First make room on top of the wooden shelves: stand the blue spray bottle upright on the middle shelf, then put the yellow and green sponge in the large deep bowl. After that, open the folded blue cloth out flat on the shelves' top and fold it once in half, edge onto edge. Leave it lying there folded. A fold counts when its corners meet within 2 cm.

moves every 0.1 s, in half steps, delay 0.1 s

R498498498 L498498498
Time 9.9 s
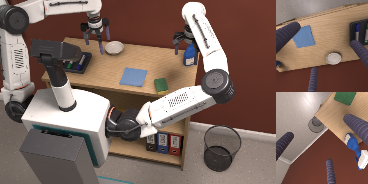C548 R550763538500600500403500523116e561713441 L435765567500600500403500523116e368671500

R498500498 L498502498
R498508498e499510504 L498510498e503514505
R497520496e499522504 L496520499e503526504
R497528496e499532504 L496530499e503536504
R498536498e499538504 L498538498e503540505
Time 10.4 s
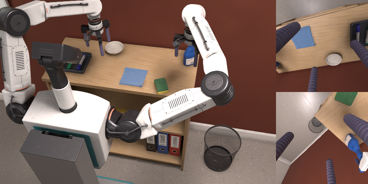C548 R550767538500600500403500523116e561715441 L435769567500600500403500523116e368674501

R496546499e501542506 L498546498e504544507
R496548499e501544504 L498548498e506544507
R498540498e501542504 L498542498e505542505
R498534498e499538504 L497536496e503542504
R497536496e499538504 L497538496e503542504
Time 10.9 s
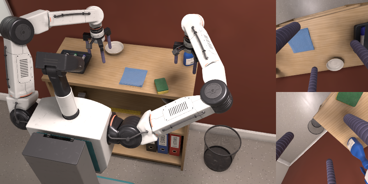C548 R550779538500600500403500523116e561727441 L435782567500600500403500523116e368685501

R497536496e499538504 L496538499e503542505
R498534498e499538504 L496534499e503542505
R498536500e499538506 L498536498e503542504
R498538498e499540504 L498540498e503542505
R498536498e499538504 L498538498e503542505
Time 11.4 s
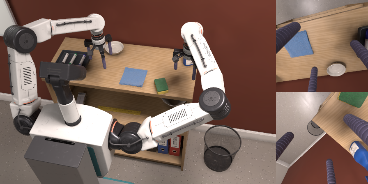C548 R550790538500600500403500523116e561738441 L435793567500600500403500523116e368696501

R498536498e499538504 L498536498e503542504
R498536498e499540504 L498536498e503542504
R497536496e499540504 L498538498e503542504
R497538496e499540504 L498538498e503542504
R498538498e499540504 L498538498e503542504
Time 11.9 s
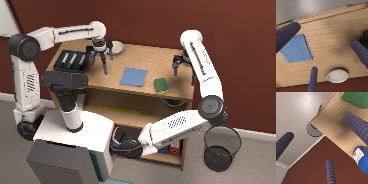C548 R550801538500600500403500523116e561749441 L435804567500600500403500523116e368707501

R496534499e499538504 L498536498e503542504
R496534499e499538504 L498536498e503542504
R498534498e499538504 L498536498e503542504
R498530498e497536505 L498530498e502542502
R498520498e497528505 L498520498e500534502
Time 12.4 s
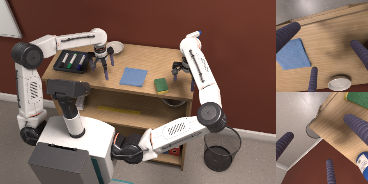C548 R549812538500600500403500523116e561760441 L435815567500600500403500523116e368718501

R498508498e499516504 L498510498e501518504
hold
hold
hold
L498500498
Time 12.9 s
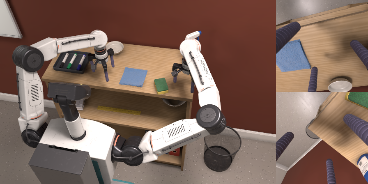C548 R549814538500600500403500523116e561764441 L435816567500600500403500523116e368722501

hold
hold
R498498498500500498500
R500500500
R500500502501500496500
R501502504501502494500e501504512
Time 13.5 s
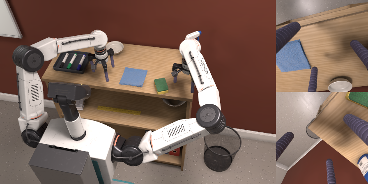C548 R550814538501600500403501523116e561764441 L435817567500600500403500523116e368722501

R501502506500502492500e499504516
R502504508500502490500e500504518
R500504510499502488500e498504521
R501504512499502488500e498504521
R503504514501502487500e499504523
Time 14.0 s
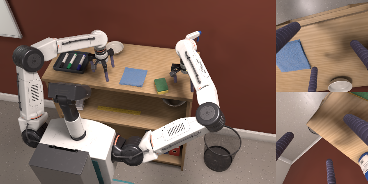C548 R551816541510599499404510525116e561764444 L435817567500600500403500523116e368723501

R503504516501502485500e501508522
R503506516503502483500e499508525
R502506520503504483500e498508527
R501504522505504483500e498510529
R501504524506502482500e500514529
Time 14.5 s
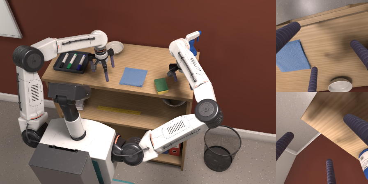C548 R552818546524597500407523528116e560766450 L435817567500600500403500523116e368723501

R500502527506502482500e500516531
R498502529508504480500e499516533
R498502531510504479500e497518533
R497502533510504481500e497520533
R495502534513504483500e499522533
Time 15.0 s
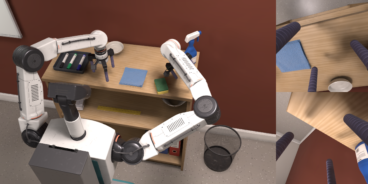C548 R552819555541591506413537533116e560770458 L435817567500600500403500523116e368723501

R493500534515502483500e499526533
R491498535515502483500e497526533
R487498535517504482500e497528533
R487496535519504484500e497532533
R487496535519504486500e496532531
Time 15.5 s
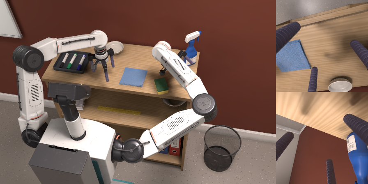C548 R550820565556581517422545542116e559776467 L435817567500600500403500523116e368723501

R487494535520504488500e496534531
R485494534522504487500e496536529
R484494530522506489500e496538528
R484494530523506491500e495536526
R483492528523504491500e495540526
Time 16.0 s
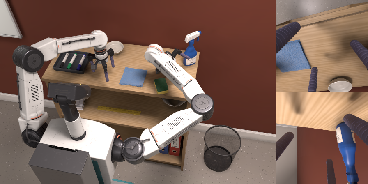C548 R546819575565570529429543555116e558785474 L435817567500600500403500523116e368723501

R485490526523504493500e495540524
R487492523525506495500e496540519
R488492519525506495500e494542520
R487492517523506495500e494538518
R489490515522506495500e492534518
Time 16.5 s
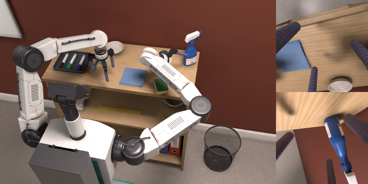C548 R543817582570559539434533568116e557796479 L435817567500600500403500523116e368722501

R490490512522506497500e495536513
R494490509522508499500e493534514
R495492507520508500500e495534513
R495492505518506498500e492536510
R497490505518506498500e492532510
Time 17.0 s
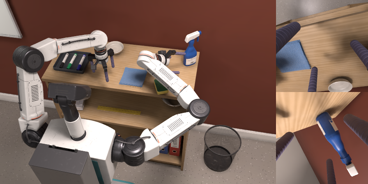C548 R542815585574550545440518578116e556805483 L435817567500600500403500523116e368723500

R496492503516506499500e492528510
R498494500514506499500e493524508
R500494500514506499500
R500492498513506501500e496520503
R500494498511504502500e493524506
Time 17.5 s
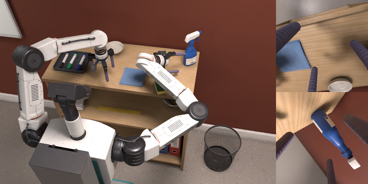C548 R542814586576543548445506583116e554812484 L435817567500600500403500523116e368723501

R498496498508504500500
R500496498506504499500
R500496498506502499500e495510505
hold
hold
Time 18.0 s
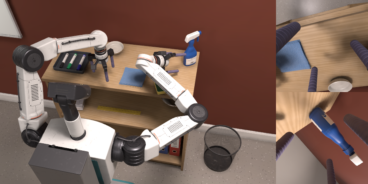C548 R542814586577541548447500585116e554816484 L435817567500600500403500523116e368722501

hold
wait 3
R495496495
R495494495
hold
hold
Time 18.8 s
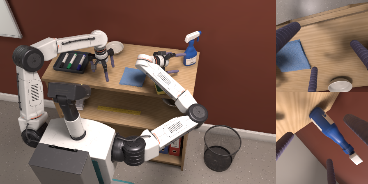C548 R542813586577541548447500585116e554816484 L435817567500600500403500523116e368722501

hold
R509504506500500500495
R523512513500500500485
R538520523 L498498498
R547524529502500500489
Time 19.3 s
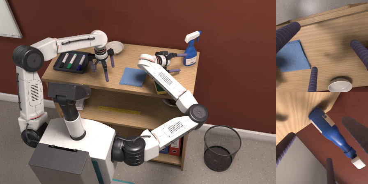C548 R546815588578541548447500585101e554816483 L435817567500600500403500523116e368722501

R549522528
R547516527e502502498
R542508526e500502500
R540502524e498500502
R542500524
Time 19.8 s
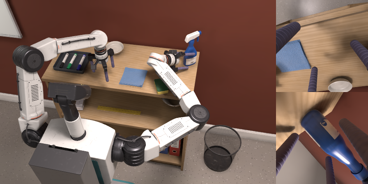C548 R559821597578541548448500585096e555816482 L435817567500600500403500523116e368723500

R539502522
R532500518
R521498512
R509498506
hold
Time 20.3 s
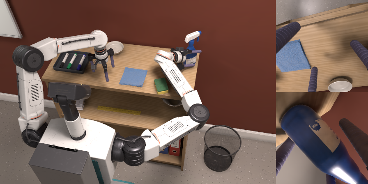C548 R568822602578541548448500585096e555814482 L435817567500600500403500523116e368722501

hold
R498496498500500500486
hold
hold
hold
hold
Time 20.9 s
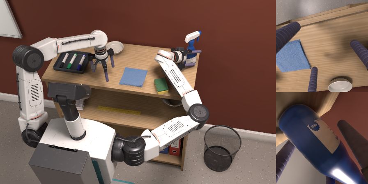C548 R569822602578541548447500585082e555814482 L435817567500600500403500523116e368722501

hold
R496498499500500500472
hold
hold
hold
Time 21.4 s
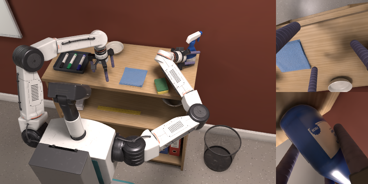C548 R568822602578541548447500585070e555814482 L435817567500600500403500523116e368722501

R497498496500500500490
R497498496500500500490
R498498498500500500490
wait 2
R498496498
R495490497
R492480493
R490464492
R488454490
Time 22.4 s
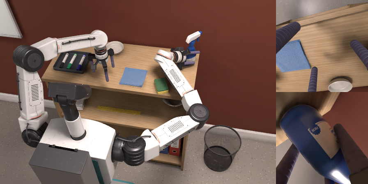C548 R568821602578541548447500585070e555814482 L435817567500600500403500523116e368722501

R486458491e494498509
R489470494e494500509
R493484497
hold
hold
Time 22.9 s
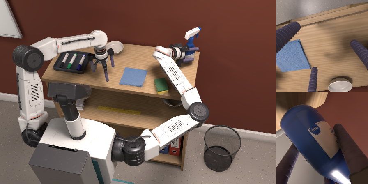C548 R566813601578541548447500585070e555812483 L435817567500600500403500523116e368722501

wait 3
R497492496
hold
hold
R496494499
hold
R497494496
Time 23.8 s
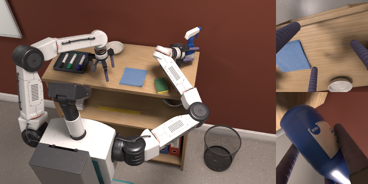C548 R566813601578541548447500585070e555812483 L435817567500600500403500523116e368722500

R496494489500496500500
R492494481500490500500
R487494468502484500500
R484494454500476500500
R482494443500470500500
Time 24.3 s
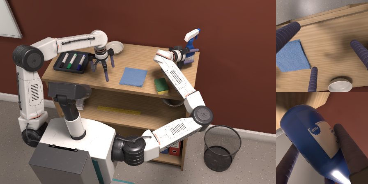C548 R564813596573540556439500579070e559811477 L435817567500600500403500523116e368722501

R478494435500466502500e540500398
R475494432500464502500
R475492432500464500500
R476492434500464500500
R473492432498464502500
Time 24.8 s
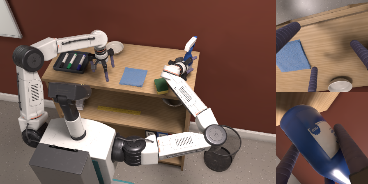C548 R559813578551540576417500555070e570809447 L435817567500600500403500523116e368722501

R473492430498464502500
R475492430500464500500
R475494430500464500500
R475494430500464502500
R476492436500466502500
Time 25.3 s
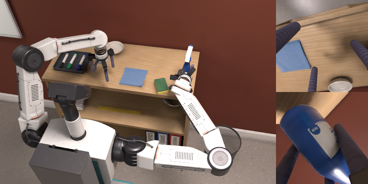C548 R553812559522541588403501524070e569802414 L435817567500600500403500523116e368722501

R477492441500470502500
R478494445500472502500e468478425
R483494448500474500500e469482439
R484494452500476500500e473496450
R482492455500476502500
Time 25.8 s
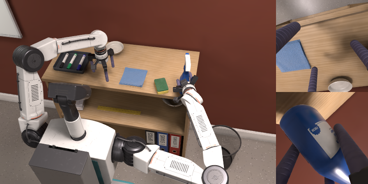C548 R548812543498541591400501497070e561797390 L435817567500600500403500523116e368723501

R484492454500476502500
R484494452500478500500
R483494450500478500500
R481492447500474502500
R479494441500470502500
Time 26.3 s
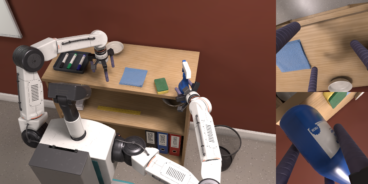C548 R544811530478541589403501476070e554801377 L435817567500600500403500523116e368723501

R475502442500470502500
R470514447498474502500
R466536464498482500500
R463556479500490500500
R462572494500498500500
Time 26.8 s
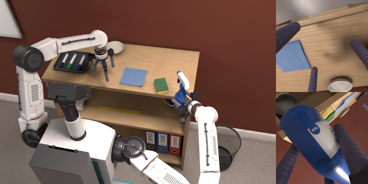C548 R536818517459540582411501455070e548810370 L435817567500600500403500523116e368723501

R460584504498504500500
R459590509498508500500
R458590507500508500500
R460590506500508500500
R460590506498508500500
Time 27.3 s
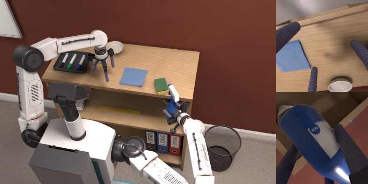C548 R525843519463540584409500460070e545811367 L435817567500600500403500523116e368723501

R461588508498508500500
R461584508498508500500
R468568505498506500500
R478544501500504498500
R484530499
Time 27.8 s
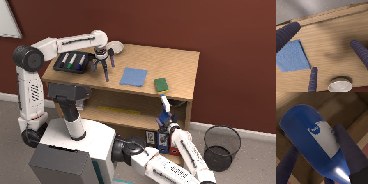C548 R516865522469540586406500466070e552805375 L435817567500600500403500523116e368723501

R484526501498502500500
R486526503e529466551
R484530503500504500500e526484546
R480540504
R471562506500506500500
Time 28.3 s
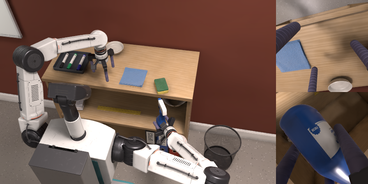C548 R512874523471540587405500468070e560797388 L435817567500600500403500523116e368723501

R462578514500508500500
R461576527498508498500
R462560545498508498500
R466542562500508498500
R469526578500508498500
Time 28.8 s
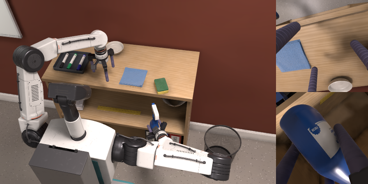C548 R503894531477540589403501475070e569809412 L435817567500600500403500523116e368723501

R470514588500508498500
R469510594500508498500
R469510596502508498500
R472508598502508498500e481542602
R472508598500508498500e474538598
